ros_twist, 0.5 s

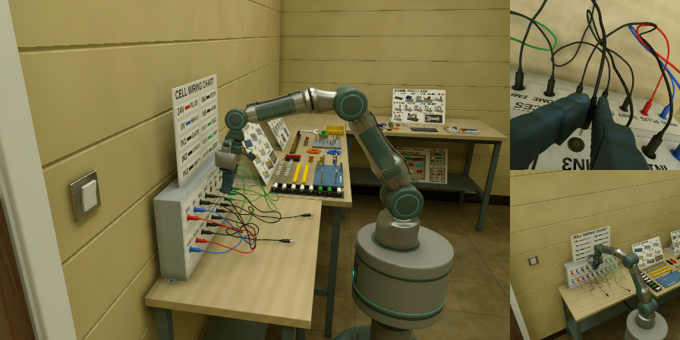R 619 233 201, 10 19 -98, -15 97 18, 8. Base. Camera 125 1365 716, 30 -89 -34, -95 -32 0

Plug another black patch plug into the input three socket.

twist: {linear: {x: 0.004, y: -0.001, z: 0.001}, angular: {x: 0.00, y: 0.00, z: 0.00}}
gripper: {position: 0.005}
cmd_vel: {linear: {x: 0.000, y: 0.000}, angular: {z: 0.000}}
